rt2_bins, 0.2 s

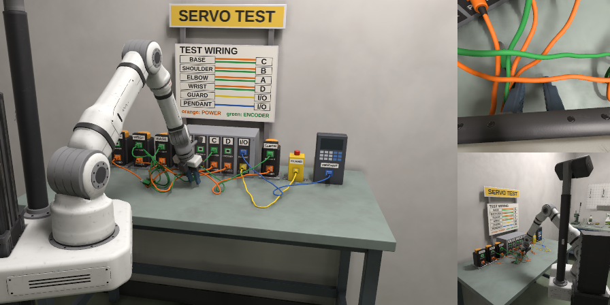R 413 532 24, 29 29 -91, 70 -72 0, 26. Base. Camera 198 -933 557, 23 94 -27, 97 -23 2

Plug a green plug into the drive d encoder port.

0 133 107 137 122 136 130 194 128 128 128
